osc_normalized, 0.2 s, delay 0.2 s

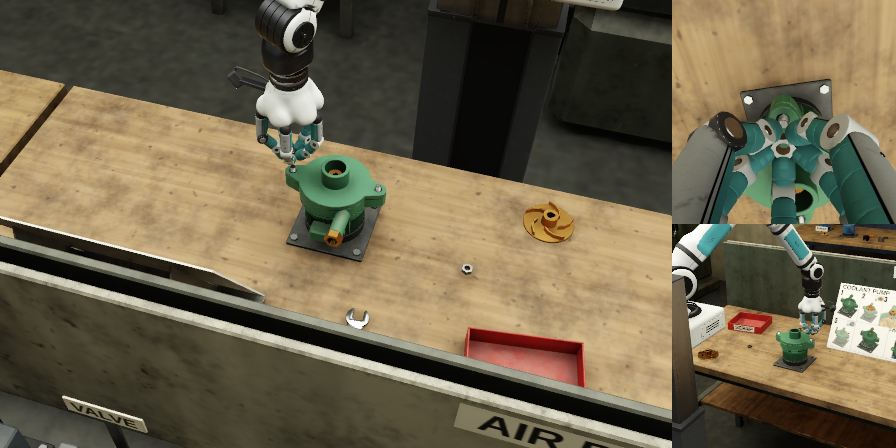R 525 -270 168, 0 0 -100, -44 90 0, 12, tips 0 -16 147, 14 -4 146, 8 11 147, -8 11 146, -14 -5 147. Base. Camera 1416 53 1090, -62 -17 -76, -27 96 1

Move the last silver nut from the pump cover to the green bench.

[0.075, -0.250, 0.003, 0.000, 0.001, -0.250, 1.00, 0.000, 0.000, 0.000, 0.000, 0.000, 0.000, 0.000, 0.000, 0.000, 0.000, 0.000, 0.000, 0.000, 0.000, 0.000, 0.000, 0.000, 0.000]
